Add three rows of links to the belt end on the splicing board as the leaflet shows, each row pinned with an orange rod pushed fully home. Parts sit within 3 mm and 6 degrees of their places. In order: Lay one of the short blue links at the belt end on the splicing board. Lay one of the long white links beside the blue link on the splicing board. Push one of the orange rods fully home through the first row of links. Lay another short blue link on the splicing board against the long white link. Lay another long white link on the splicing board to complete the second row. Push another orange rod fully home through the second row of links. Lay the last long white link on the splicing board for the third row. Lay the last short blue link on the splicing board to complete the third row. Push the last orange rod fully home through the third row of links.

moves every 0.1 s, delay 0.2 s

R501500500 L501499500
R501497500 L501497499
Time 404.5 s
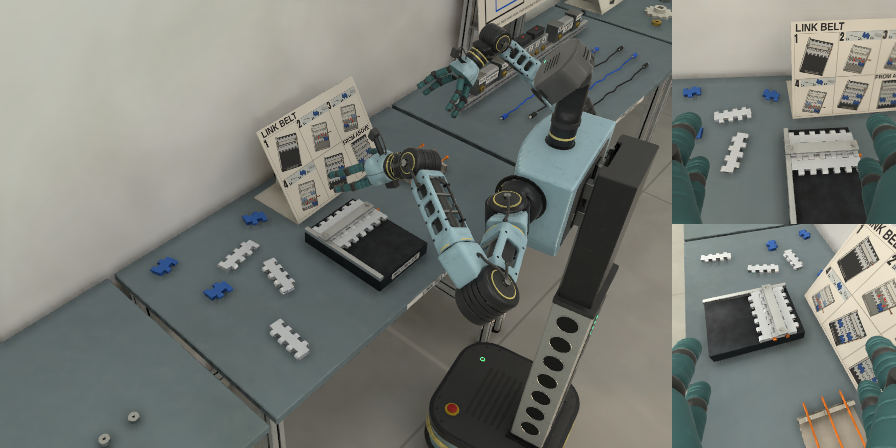C542 R571745649432563462450498587112t519434631i519566631m481566631r481434631e663761689 L513738559443554562573499568112t519566631i519434631m481434631r481566631e572736459

R501490500e499491500 L501490499e499491500
R501480499e500481500 L501481499e500481500
R501471499e500472500 L501471500e499472500
R502467499e499469500 L502467500e498469501
R502467500e499469500 L502467500e498469501
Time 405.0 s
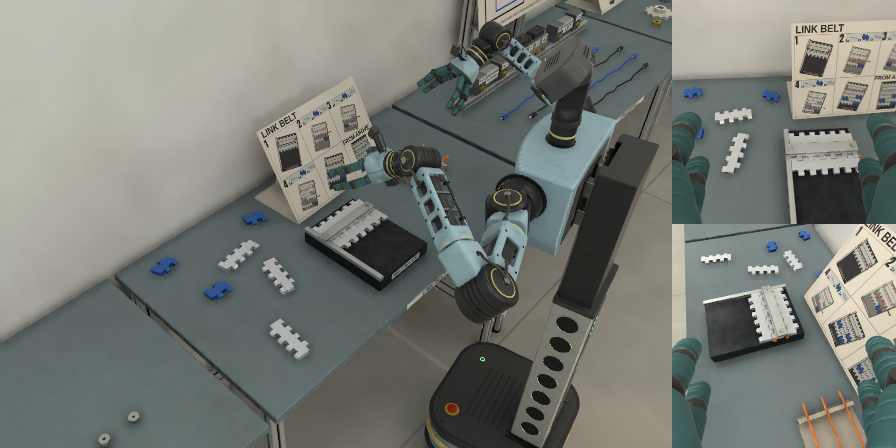C542 R571743649432563462450498587112t519434631i519566631m481566631r481434631e662759689 L512736558443554562573499568112t519566631i519434631m481434631r481566631e572734459

R501472500e501471500 L502471500e501469500
R501481500e502479500 L501480500e502477499
hold
hold
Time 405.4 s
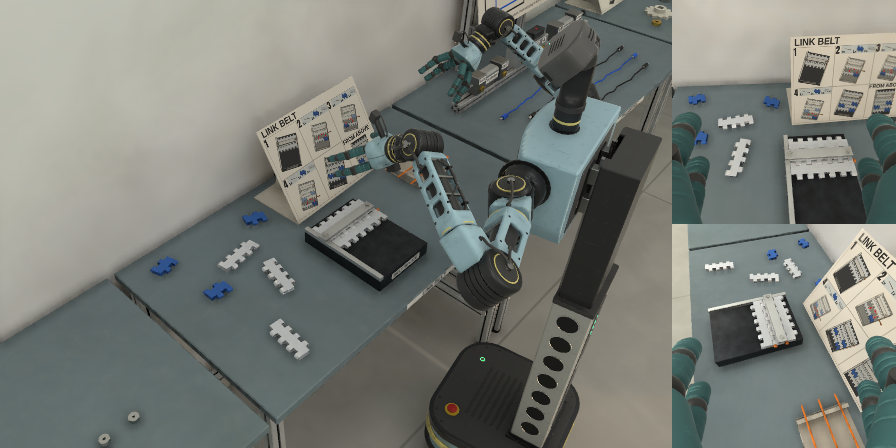C542 R571732649432563462450498587112t519434631i519566631m481566631r481434631e662749689 L513726559443554562573499568112t519566631i519434631m481434631r481566631e572724459

hold
hold
hold
B503503500
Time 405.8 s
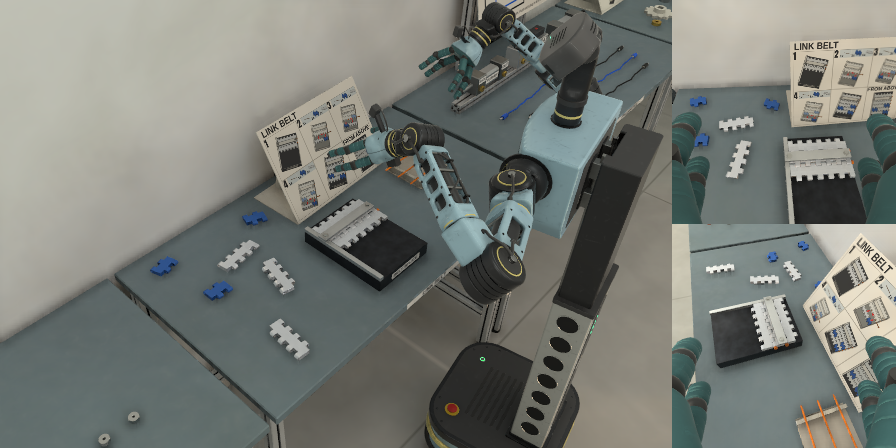C542 R571730649432563462450498587112t519434631i519566631m481566631r481434631e663746689 L513723559443554562573499568112t519566631i519434631m481434631r481566631e572721459

B510512500
B519524500
B527534500
B534542500
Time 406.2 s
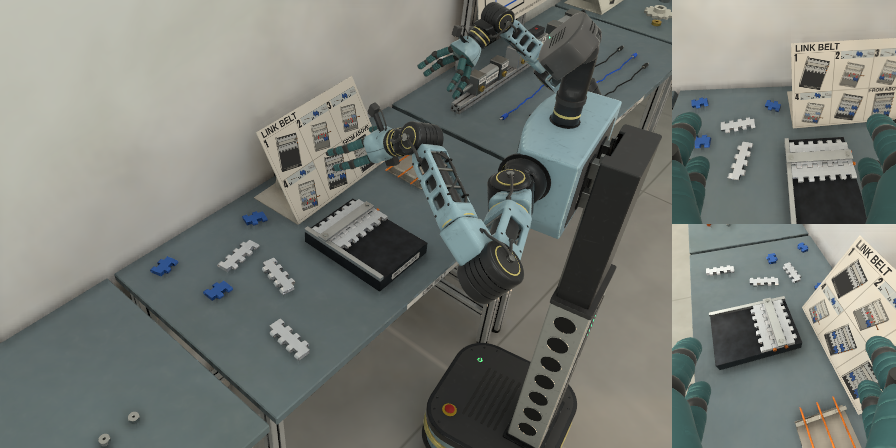C542 R569730648431562462450498587112t519434631i519566631m481566631r481434631e660746688 L511722558443554562573500568112t519566631i519434631m481434631r481566631e570721459

B538547499
B538548499
B536544500
B531538500
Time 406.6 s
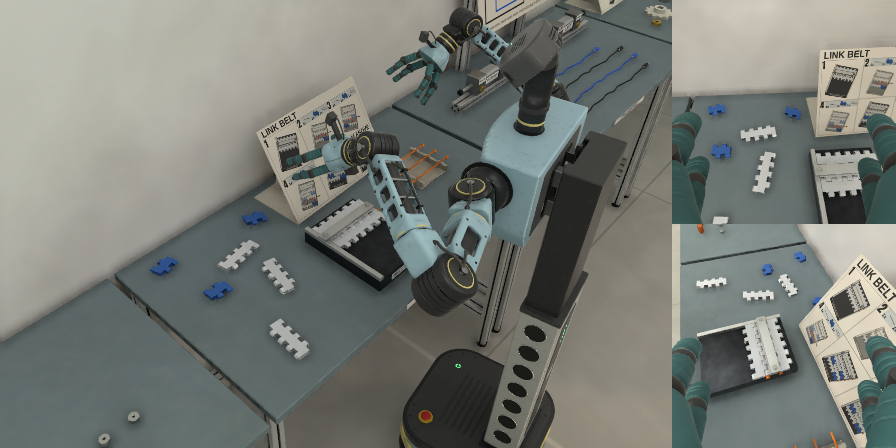C542 R544730640432563462450498587112t519434631i519566631m481566631r481434631e640746681 L486723550444554562573499568112t519566631i519434631m481434631r481566631e549721452

B524530500
B515520500
hold
hold
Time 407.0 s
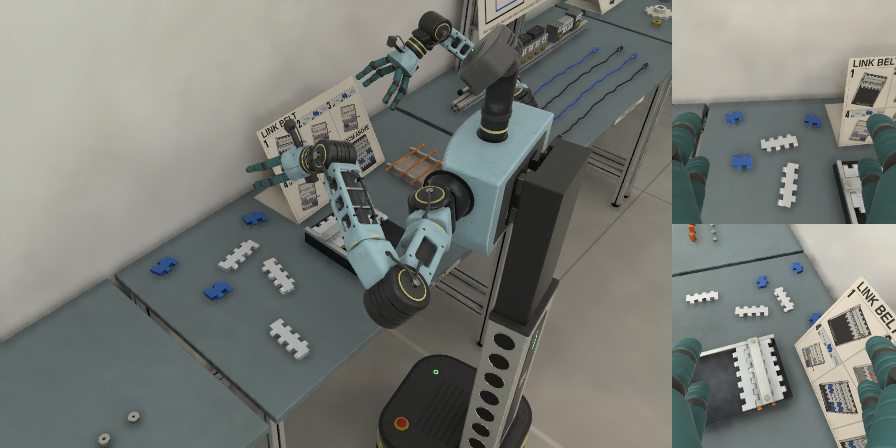C542 R526730634432563462450498587112t519434631i519566631m481566631r481434631e620746675 L467723544444554562574499568112t519566631i519434631m481434631r481566631e529721446

hold
hold
hold
hold
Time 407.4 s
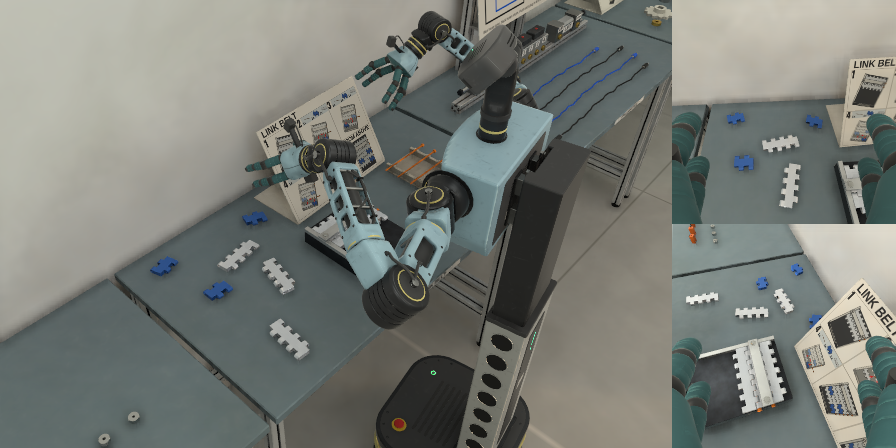C542 R527730634432562462450498587112t519434631i519566631m481566631r481434631e618746674 L469722545443554562574499568112t519566631i519434631m481434631r481566631e527721445

hold
hold
hold
hold
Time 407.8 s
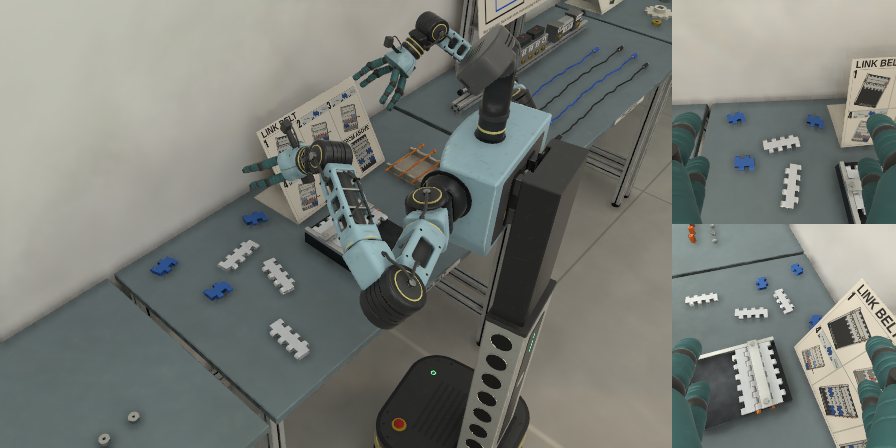C542 R525730634432563462450498587112t519434631i519566631m481566631r481434631e617746674 L467723544444554562573499568112t519566631i519434631m481434631r481566631e527721445

hold
hold
hold
R501500500t500501500i500499500m500499500r500501500 L501500500t500499500i500501500m500501500r500499500
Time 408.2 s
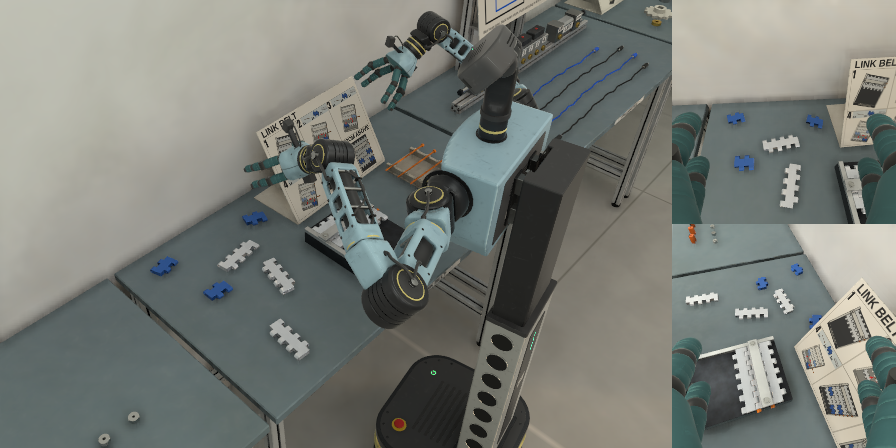C542 R526730634432563462450498587112t519434631i519566631m481566631r481434631e618746674 L467723544443554562573499568112t519566631i519434631m481434631r481566631e527721445

R502502503500503499500t500512500i500488500m500488500r500512500 L496505506t500488500i500512500m500512500r500488500
R503506509499506498500 L490512513499501499500
R503512516498512495500t500511500i500489500m500489500r500511500 L481523524498502499500t500489500i500511500m500511500r500489500
R502518523497517493500t500510499i500490499m500490499r500510499 L474532532497503498500t500490500i500511500m500511500r500489500
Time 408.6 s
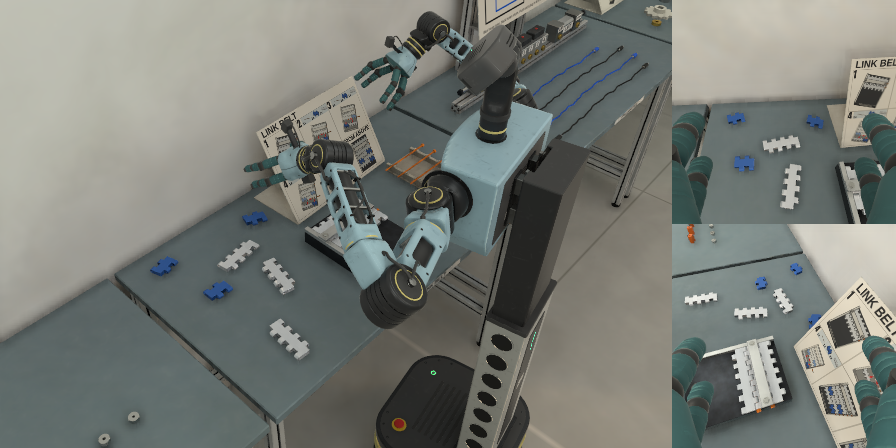C542 R526730635432563463451498587103t519441632i519560632m481560632r481440632e618746674 L467724545443554562573499568104t519560632i519439632m481439632r481561632e526721445

R503521528496521492500t500511500i500490500m500490500r500511500 L470540540497503498500t500496501i500505501m500505501r500495501
R504523530495523491500t500511500i500489500m500489500r500511500 L469544544497503498500t500487501i500520501m500520501r500480501
R507523530495524492500t500512500i500489500m500489500r500511500 L471547547497503498500t500499500i500502500m500502500r500498500
R508524529495524492500t500512500i500489500m500489500r500511500 L474549548496504498500t500489499i500517499m500517499r500483499
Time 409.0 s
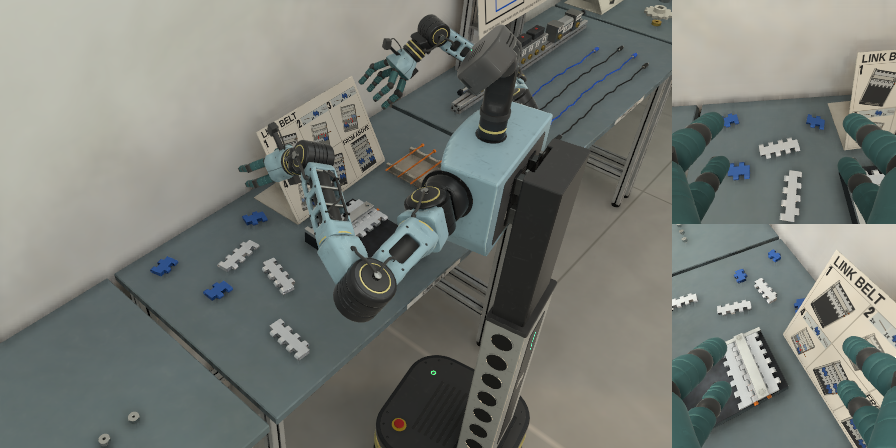C542 R526736642431567473468505595078t519454631i519548631m481548631r481453631e622745674 L458734555447558562576499565083t519549632i519450632m481450632r481550632e514723451

R510524528494524492500t500512500i500489500m500489500r500511500 L476551549496504498500t500503499i500495499m500495499r500505499
R511524527494524492500t500512500i500489500m500489500r500511500 L478552550496504498500i500495499m500495499r500505499
R512524526493524493500t500512500i500488500m500488500r500512500 L481553550496504498500e469529549
R513524524493524493500t500512500i500488500m500488500r500512500 L483553551496504498500
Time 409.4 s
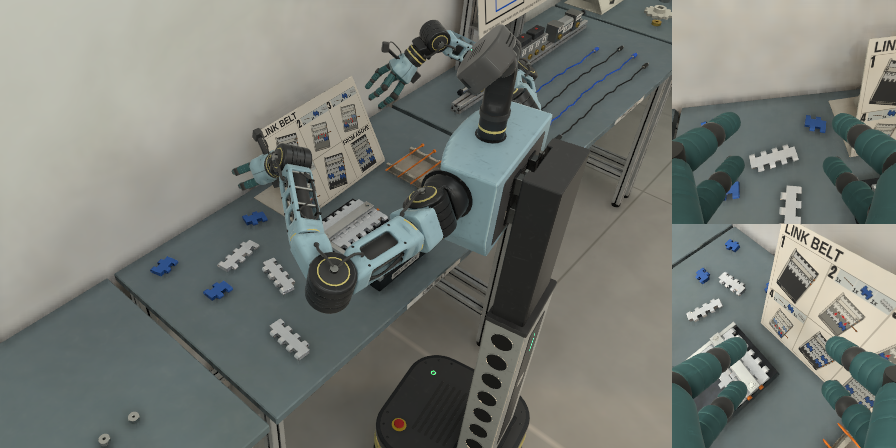C542 R528744652432572487494513599051t519468631i519536631m481536631r481465631e630743673 L449749570452562562578500562067t519543632i519460632m481460632r481540632e499732463

R514524523492524494500t500506500i500487500m500487500r500513500 L485554550496504498500
R516524522492523494500t500505500i500494500m500494500r500506500 L487554550496504498500
R517524521491523495500i500494500m500494500r500506500 L489555549496504498500
R519524520491523495500t500506499i500493498m500493498r500507498 L490556549496504498500
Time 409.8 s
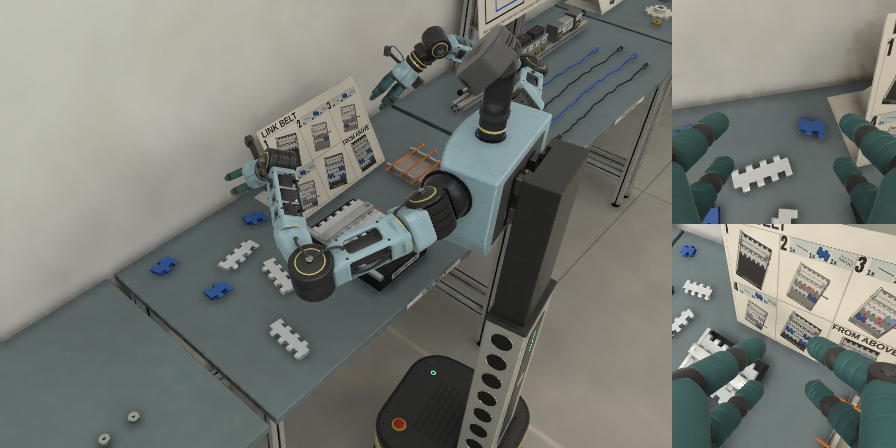C542 R532752660435576498521520596026t519480631i519522632m481522632r481478632e637739672 L443766586456566561581500558077t519547631i519453631m481453631r481547631e490742478

R519524520491524496500t500501500i500497500m500497500r500502500 L492557548496504498500
R519524519491524496500t500499500i500499500m500499500 L494558547496504498500e497520553
R520524519490524497500 L497560544495505498500
R520524519490524498500r500499500 L500559541495505498500
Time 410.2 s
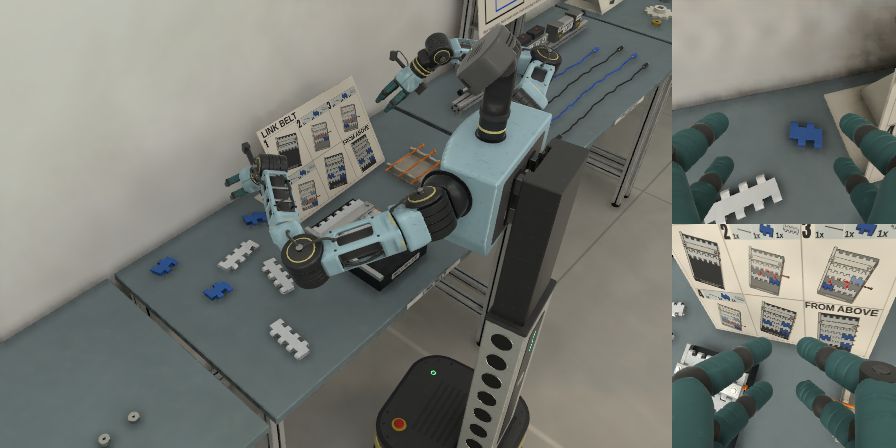C542 R537760667440579506546528584017t519484631i519517631m481517631r481483631e645732669 L439784602462571559584500555078t519547631i519453631m481453631r481547631e486750495

R520524520490524499500 L503555535496504498500
R520524520490524500500 L505548528497504499500
R520524520490524500500 L506538520497503499500
R521524519490524501500 L505528514
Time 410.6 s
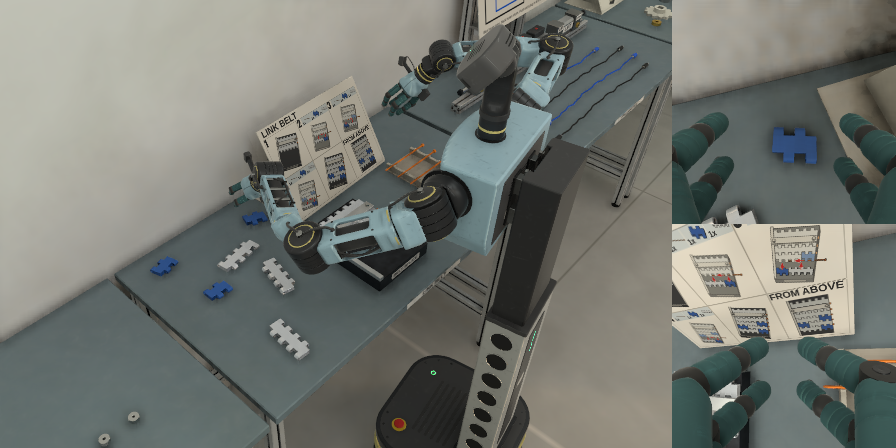C542 R543768674444582513566535566019t519482631i519517631m481517631r481482631e650721666 L439803615467575557586500550078t519547631i519453631m481453631r481547631e486756511

R520524519490523502500 L504516508
R520524519491523503500
R520524518491523503500 L501502500500500500500
R521524518491524504500
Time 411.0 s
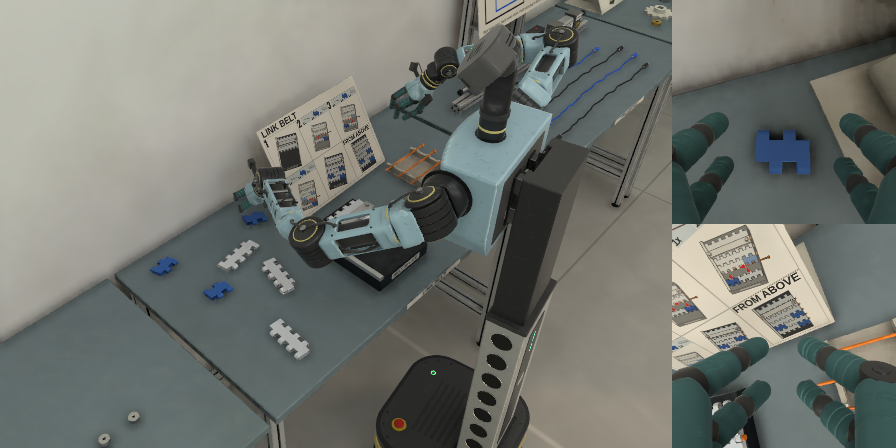C542 R549776681446583517580543543019t519482631i519517631m481517631r481482631e653715663 L440811620469576556588500548078t519547631i519453631m481453631r481547631e489759519

R521524517491524504500
R521524516491524505500
R521524514492524505500
R522524512492524506500
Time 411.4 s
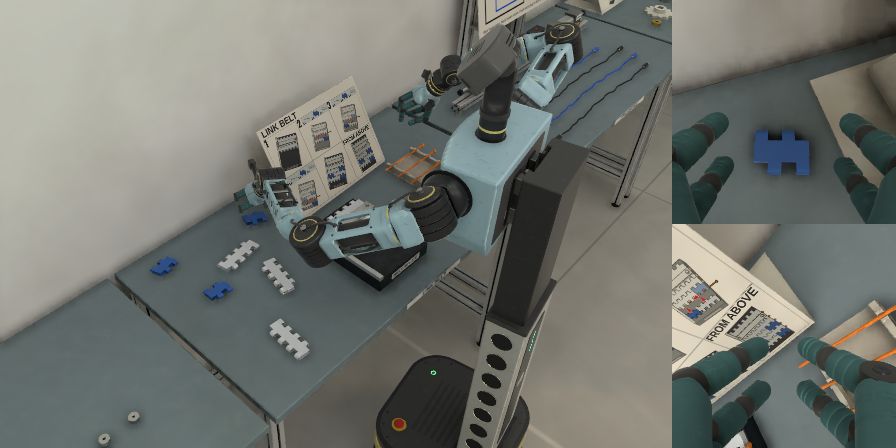C542 R555784687448582523585549516019t519482631i519517631m481517631r481482631e654711661 L440812620469576556588500548078t519547631i519453631m481453631r481547631e489759519

R522524510493524506500
R522524508493524507500
R522524506494524507500
R523524504494524508500
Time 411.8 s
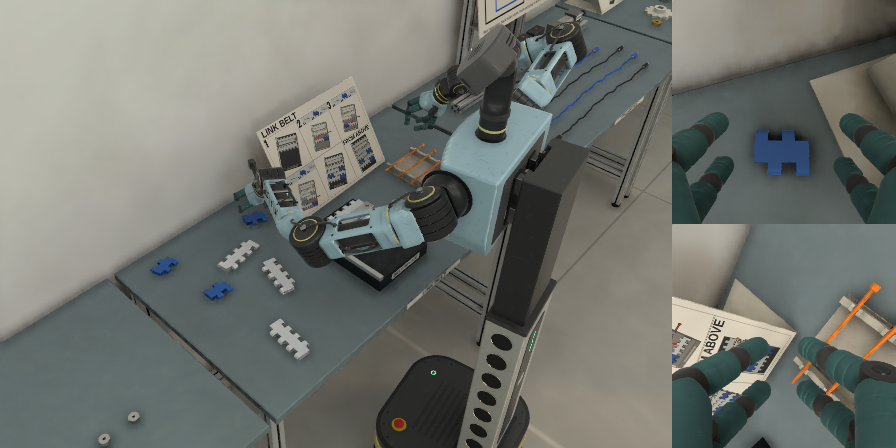C542 R562792691449581529583555489019t519482631i519517631m481518631r481482631e655710660 L440812620469576556588500548078t519547631i519453631m481453631r481547631e489759519

R523524502495524508500
R523524501495523509500
R521521499496521508500
R518518498497518507500
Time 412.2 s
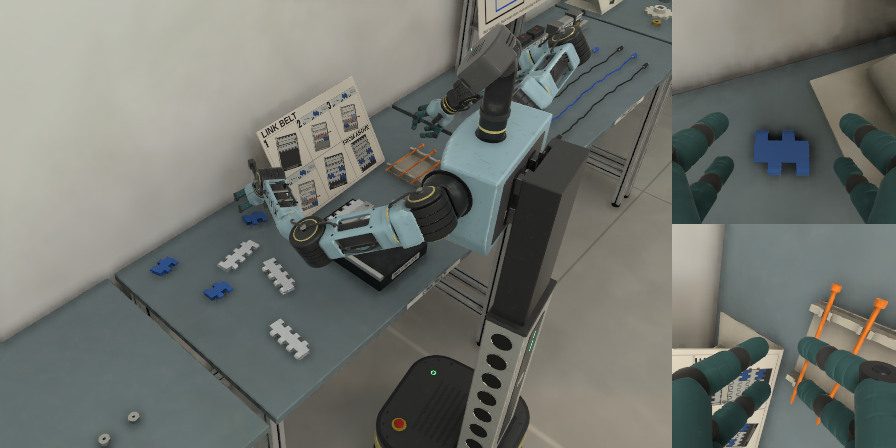C542 R569800693451579536572560465019t519482631i519517631m481518631r481482631e657712659 L440812620469576556588500548078t519547631i519453631m481453631r481547631e489759519

R513514498497514505500
R509510498498510504500
R505505498499506502500
R503502498
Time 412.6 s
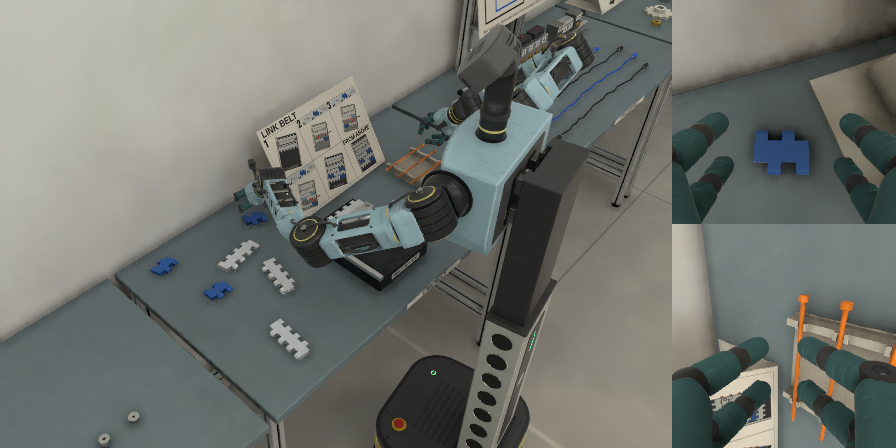C542 R574805694453577543559564450020t519482631i519518631m481518631r481482631e660715658 L441812620469576556588500548078t519547631i519453631m481453631r481547631e489759519

hold
hold
hold
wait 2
L501499498
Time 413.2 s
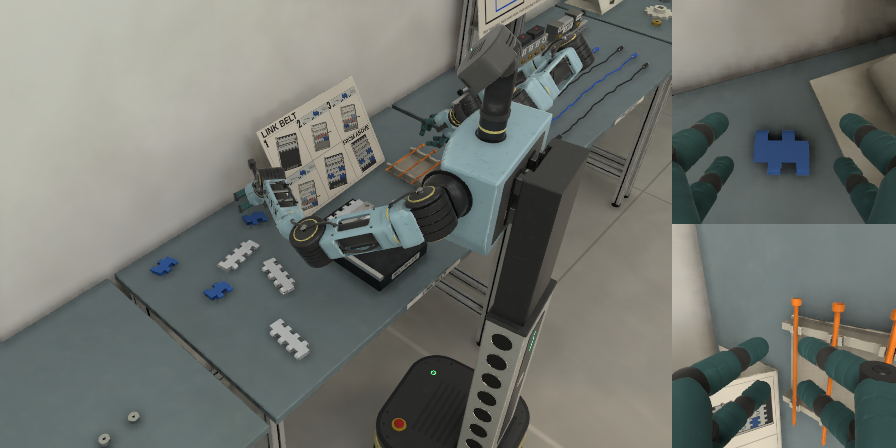C542 R575806694453577544556564448020t519482631i519518631m481518631r481482631e660716658 L440812620469576556588500548078t519547631i519453631m481453631r481547631e489759519

R501499498 L501499497
hold
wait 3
L499509501
L496519504
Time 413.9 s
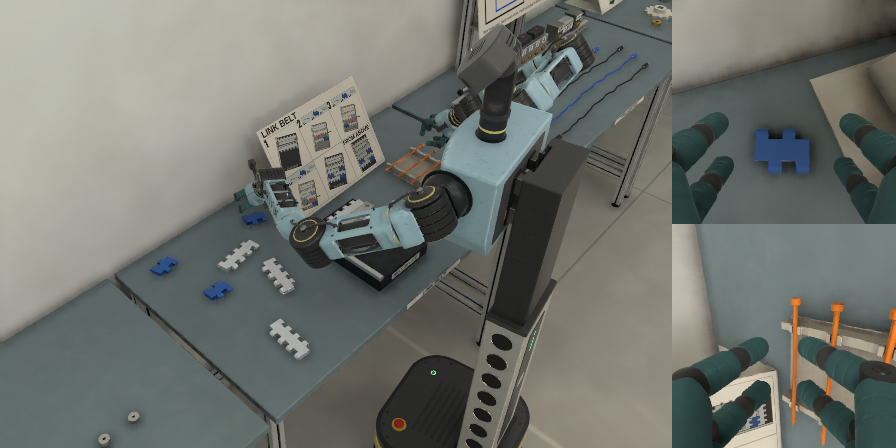C542 R575806693453577544556564448020t519482631i519518631m481518631r481482631e660716658 L441812620469576556588500548078t519547631i519453631m481453631r481547631e489759519

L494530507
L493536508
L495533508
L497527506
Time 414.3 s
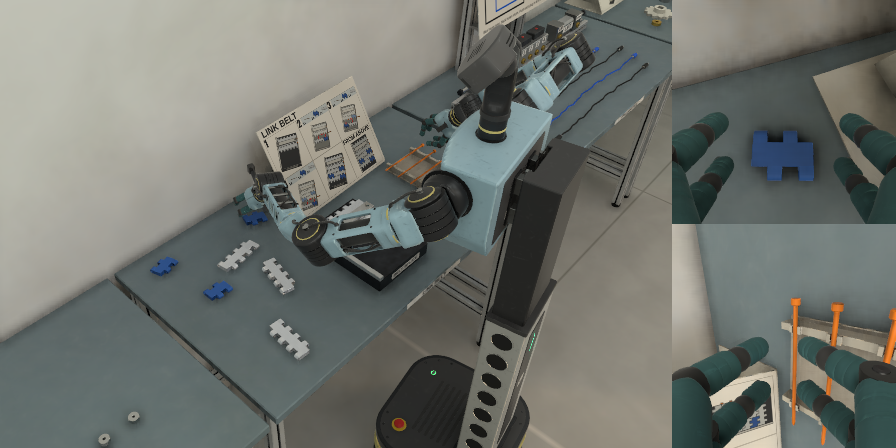C542 R575806693453577544556564448020t519482631i519518631m481518631r481482631e660716658 L439818621469577556588500548078t519547631i519453631m481453631r481547631e490761522

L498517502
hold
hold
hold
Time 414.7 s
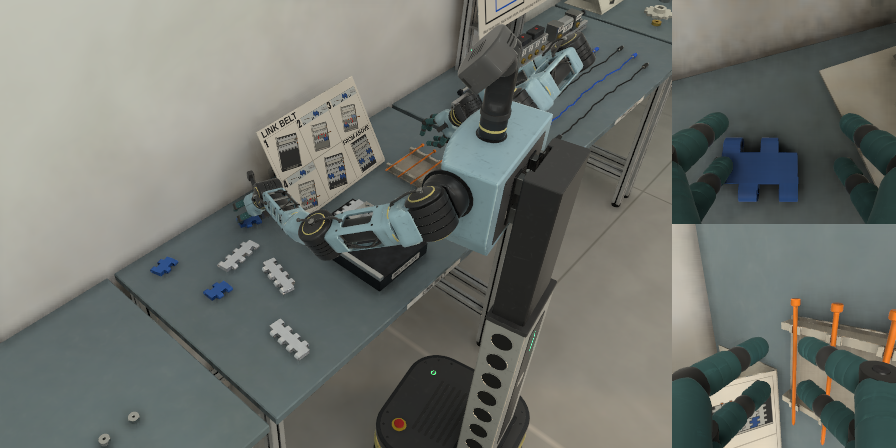C542 R576806693453577544556564448020t519482631i519518631m481518631r481482631e660716658 L438825624468576556588501548078t519547631i519453631m481452631r481547631e493763529

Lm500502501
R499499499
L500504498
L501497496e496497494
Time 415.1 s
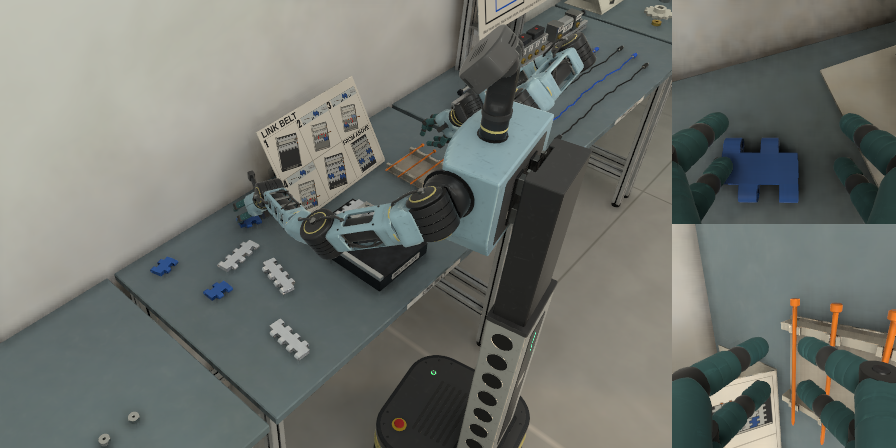C542 R576806693453577544556564448020t519482631i519518631m481518631r481482631e660717658 L438825624467576556588502548078t519547631i519453631m481453630r481547631e494763530

L503487494e492494486
L505474490
L507462488
L507462488
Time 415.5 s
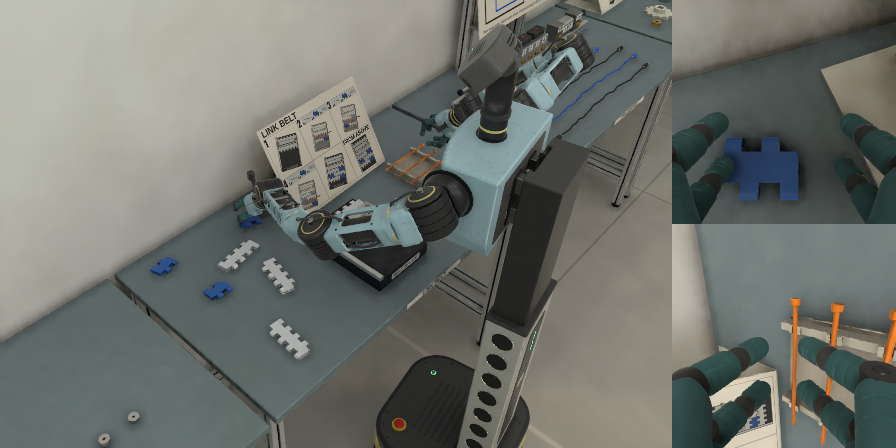C542 R575807694453577544556564448020t519482631i519518631m481518631r481482631e660716658 L438824623468577556588501548078t519547631i519453631m481453631r481547631e493762528

L506469490m500499500
L504481494
hold
hold
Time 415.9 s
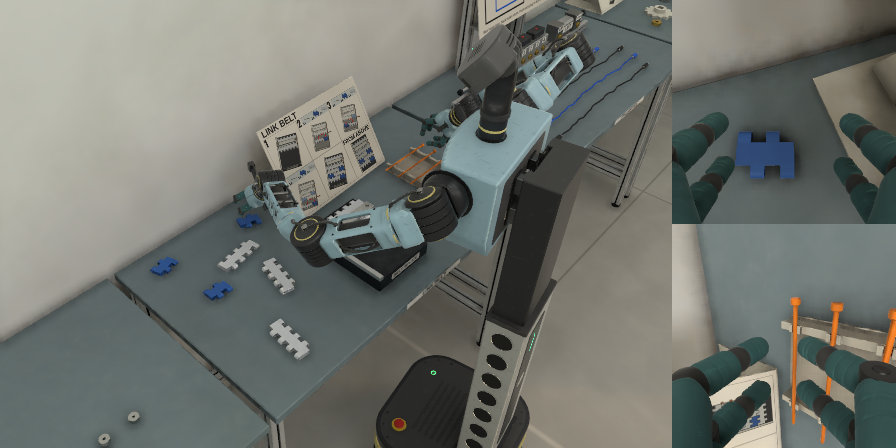C542 R576806693453577544556564448020t519482631i519518631m481518631r481482631e660716658 L440813620468576556588501548078t519547631i519453631m481453631r481547631e489760520

hold
L500499498
hold
L499500498
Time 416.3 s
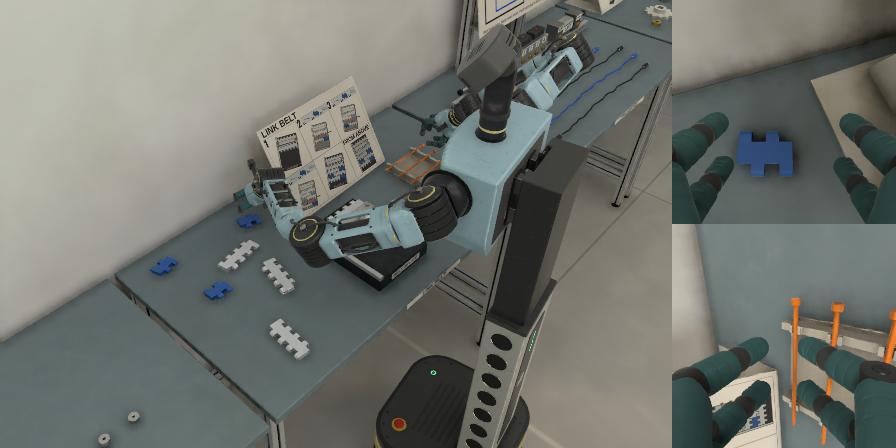C542 R575806693453577544556564448020t519482631i519518631m481518631r481482631e660716658 L440812620469576556588500548078t519547631i519453631m481453631r481547631e489759519

L495504497
L490509496500499500500
L486518496
L485526497
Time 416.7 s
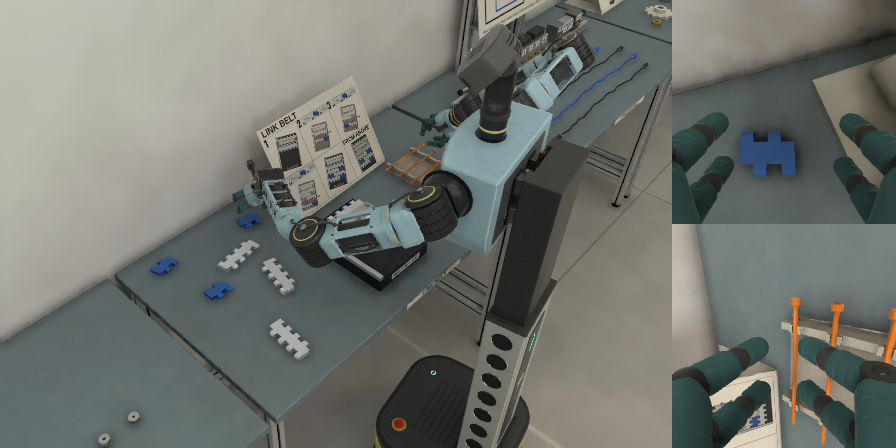C542 R575806693453577544556564448020t519482631i519518631m481518631r481482631e660716658 L439812619469576556588500548078t519547631i519453631m481453631r481547631e489759519

L487530500500499500500
L492530503
L495525504
L497519503
